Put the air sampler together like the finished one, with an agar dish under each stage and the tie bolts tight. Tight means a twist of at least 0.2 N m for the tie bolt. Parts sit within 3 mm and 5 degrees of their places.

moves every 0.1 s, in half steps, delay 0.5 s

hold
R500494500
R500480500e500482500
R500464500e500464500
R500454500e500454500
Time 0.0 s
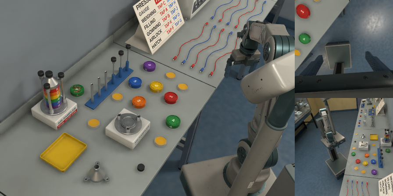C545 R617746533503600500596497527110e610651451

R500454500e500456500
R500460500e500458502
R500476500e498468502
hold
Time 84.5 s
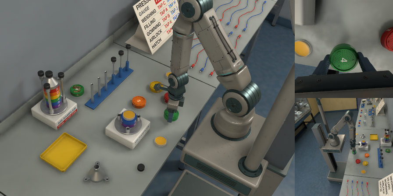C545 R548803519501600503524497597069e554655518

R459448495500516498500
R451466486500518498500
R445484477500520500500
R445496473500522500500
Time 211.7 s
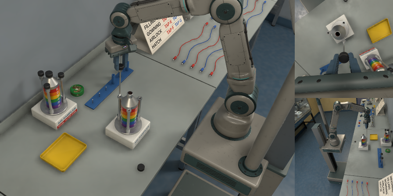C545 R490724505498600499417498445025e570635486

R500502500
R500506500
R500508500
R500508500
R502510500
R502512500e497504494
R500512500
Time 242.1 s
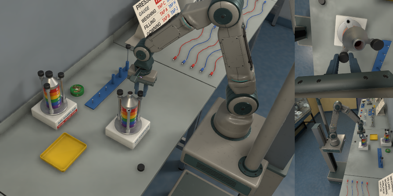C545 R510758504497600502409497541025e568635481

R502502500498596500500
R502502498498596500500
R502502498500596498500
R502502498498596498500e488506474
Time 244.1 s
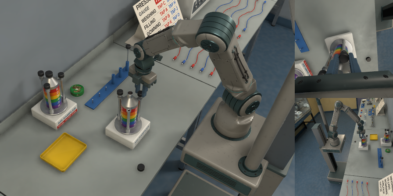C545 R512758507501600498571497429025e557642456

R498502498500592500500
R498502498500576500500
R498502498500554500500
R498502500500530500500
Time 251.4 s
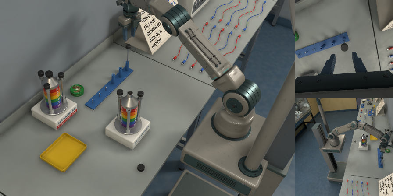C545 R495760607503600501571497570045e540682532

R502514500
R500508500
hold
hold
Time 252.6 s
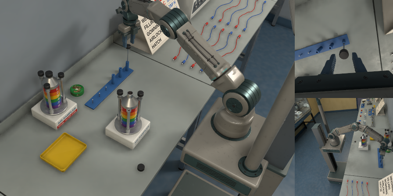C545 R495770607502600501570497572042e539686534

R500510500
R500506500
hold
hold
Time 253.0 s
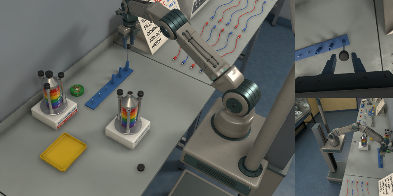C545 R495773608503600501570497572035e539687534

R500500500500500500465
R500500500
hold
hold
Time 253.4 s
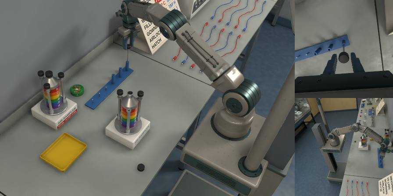C545 R495775608502600501570497572035e538688535

hold
hold
hold
hold
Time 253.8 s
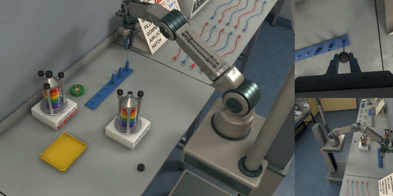C545 R495775608502600501570497572025e538688535

R500496500
R500492500
R500486500
R502482500
R500480500
R500478500
R500474500
R502472500e499490492
R500470500
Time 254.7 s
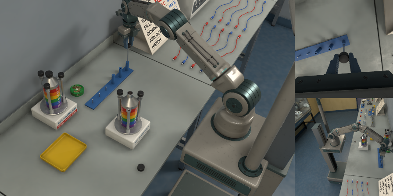C545 R495773608502600501570497572025e539687535

R500470498
R500468500
R500466500
R500466500
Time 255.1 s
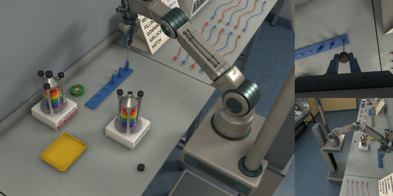C545 R495768608502600501570497572025e539685534

R500468500
R502478500
hold
hold
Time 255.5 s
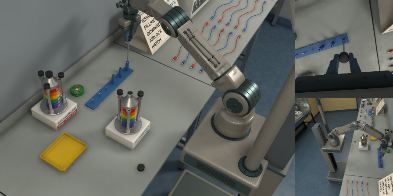C545 R495761608502600501570497572025e540683533

hold
R500484498
R500468498
R501454494500494500500
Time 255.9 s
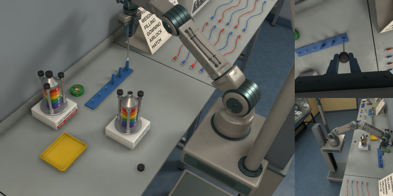C545 R495756608502600501570497572025e541681532

R502454488500488500500
R500460478500480500500
R501474469500472500500
R502480465500468500500
R504482463500468500500
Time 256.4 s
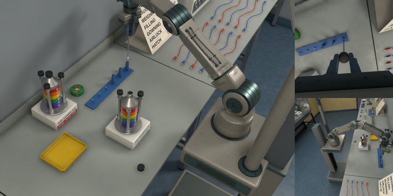C545 R495753607502600501570497572025e541680532

R504482463500468500500
R504482463500468500500
R502482465500468500500
R502482463500468498500
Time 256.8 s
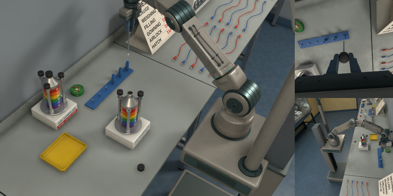C545 R495745603502600502559497581025e543673528

R502482465500468498500
R504482465500466500500
R504484465498466500500
R504482463498468500500
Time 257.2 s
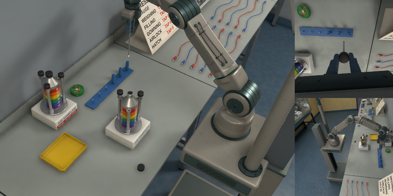C545 R495741595501600503538497592025e545665522

R502482463500468500500e512474472
R502482463500468500500
R502482465500468500500
R502482465500468500500
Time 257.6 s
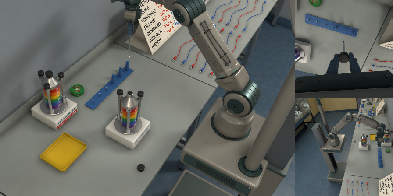C545 R496737587501600503514497599025e548659517

R504482465500468500500
R504482463500468500500
R504482463500468500500
R502482465500468498500
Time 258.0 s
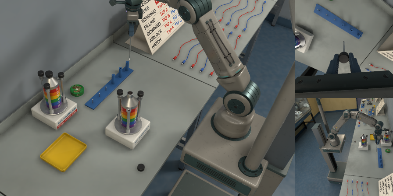C545 R497734579500600503490497599025e551653512

R502482465500468498500
R502484465500468500500
R504484465498468500500
R504482465498468500500
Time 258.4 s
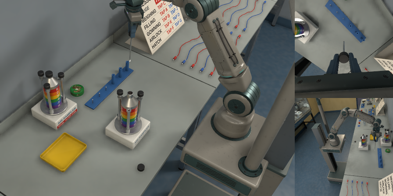C545 R497730571499600503467497594025e555648507

R502484465500468500500
R502484463500468500500
R502482463500468500500
R504482465500468500500
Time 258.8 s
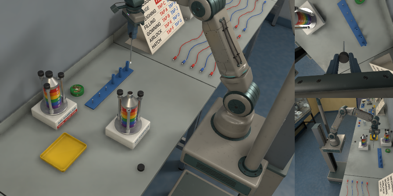C545 R498727563499600503445497584025e559644504

R504482465500468500500
R504482463500468500500
R502482463500468500500
R502484463500468500500
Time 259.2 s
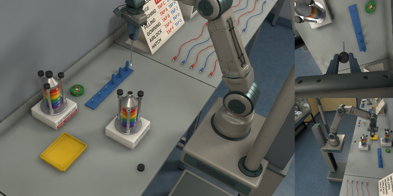C545 R499723555499600502427497568025e564641500

R502484465500468500500
R502484465498468500500
R502482465498468500500
R502482465500468500500
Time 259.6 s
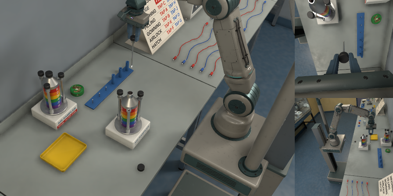C545 R500719547498600502413497549025e568637496

R502482463500468500500
R504482463500468500500
R504482465500468500500
R504482465500468500500
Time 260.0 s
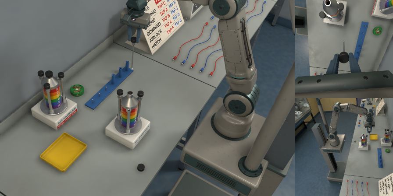C545 R501716540497600501404497527025e572635493

R504484465500468498500
R502484463500468498500
R502484463500468500500
R502486461500468500500
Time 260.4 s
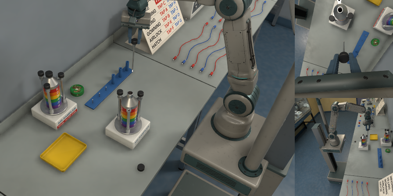C545 R501712532497600501400497503025e576633490

R501488455500470500500
R496494450498472500500
R495498446498474500500
R495500444500474500500
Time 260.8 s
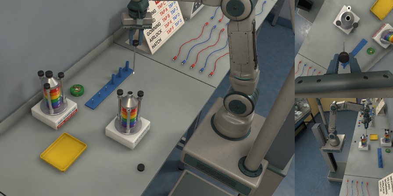C545 R503709524498600500402498479025e579632487

R495500442500474500500
R497502444500476500500
R497502444500476500500
R497500446500476500500
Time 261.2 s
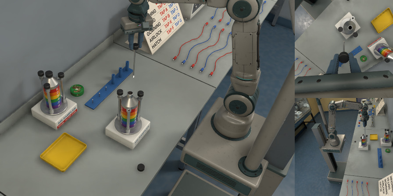C545 R503706515497600499409497458025e583631484

R495500444500474500500
R495504446498476500500
R496516454498480500500
R496532466500484500500
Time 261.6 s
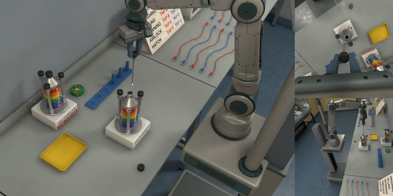C545 R502707503498600499419497442025e584630482

R497542482500490500500
R499546494
R502542500
R502534500
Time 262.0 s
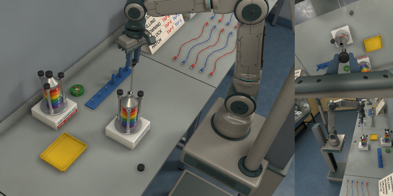C545 R501707491498600498431497428025e585630479

R500526500
R500520500
R500516500
R500510500
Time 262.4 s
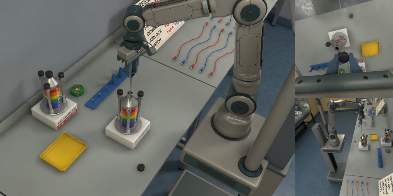C545 R501715487498600498437497422025e584630479

R500504500
hold
hold
R498500500
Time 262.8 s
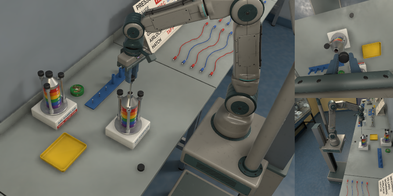C545 R501722487498600498437497423025e582631480

R498502500
R498504500
hold
R498502500
R498504500
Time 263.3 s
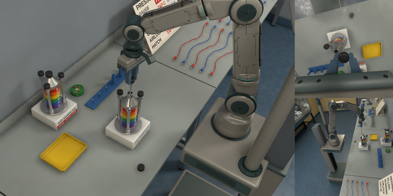C545 R501723487498600498437497423025e581631480

R500506500
R502508500
R500510500
R500512500
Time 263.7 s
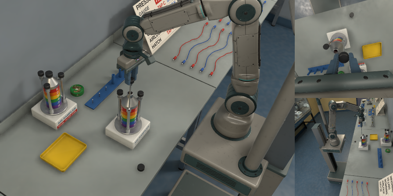C545 R500724487498600498437497423025e581631480

R500512502
R500512502
R500512500
R500512500
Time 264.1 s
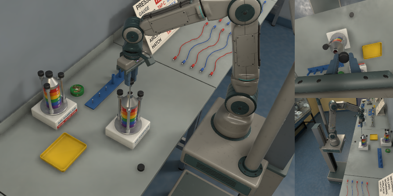C545 R500725487498600498437497423025e580631480

R502508500
hold
hold
hold
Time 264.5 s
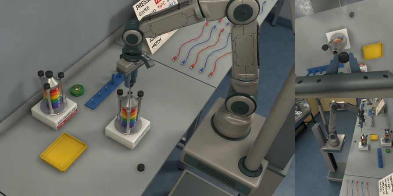C545 R500728487498600498437497423025e579631481

R500504500
R500512500
R500522500
R500528500
R500530500
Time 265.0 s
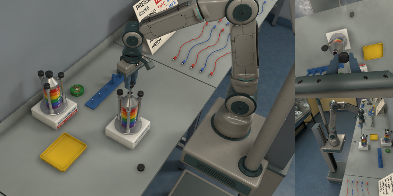C545 R500729487498600498437497423025e579631481

R500532500
R500532500
R500530500
R500530500
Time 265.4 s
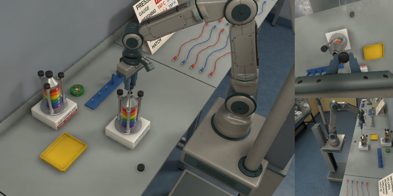C545 R500732487498600498437497423025e577632481

R500532500
R500532500e483506495
R500530500
R500530498
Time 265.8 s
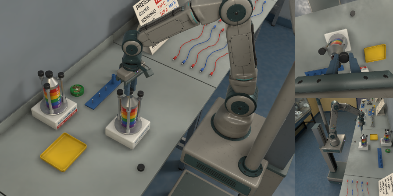C545 R500739487498600498437497423025e574633482

R500532500
R502532500
R502530500
R500526500
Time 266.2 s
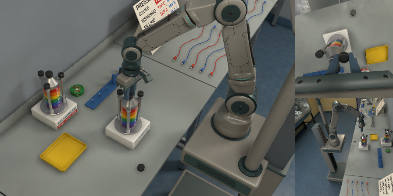C545 R500746487498600498437497423025e570634483

R500522502
R500516500
R500510500
R500506500
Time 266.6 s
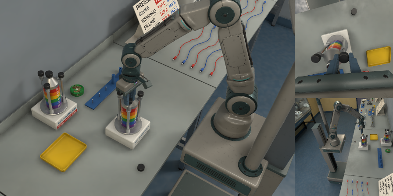C545 R500753486498600498437497423025e567636483

R500506500
R500504500
R498504500
R498502500
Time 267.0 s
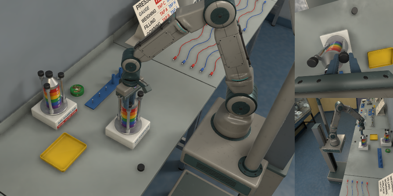C545 R500757487498600498437497423025e564637484

hold
hold
R498502500500520502500
R498502500500542500500
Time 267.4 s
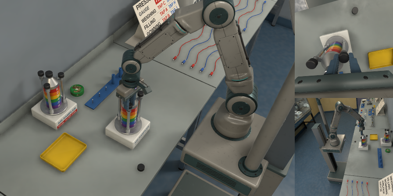C545 R501759487498600498437497423025e563638484

R498502500500566500500
R498502500500584500500
R498502500502594500500
R498502500500596500500
R498502500500596500500
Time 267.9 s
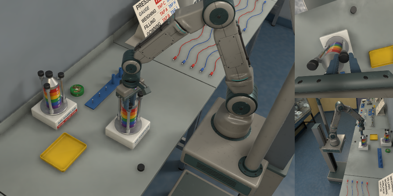C545 R501759486498600498430497429025e563638484

R500502500500596500500
R500502500500596500500
R500502500500596500500e494502475
R500502500500596500500
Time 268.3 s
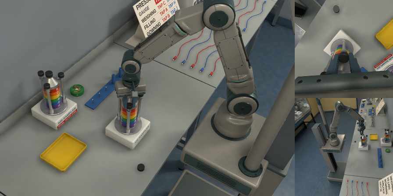C545 R500759486497600500402497482025e562638481

R500502500500596500500
R498502500500596500500
R498502500500596500500
R498502500500596500500
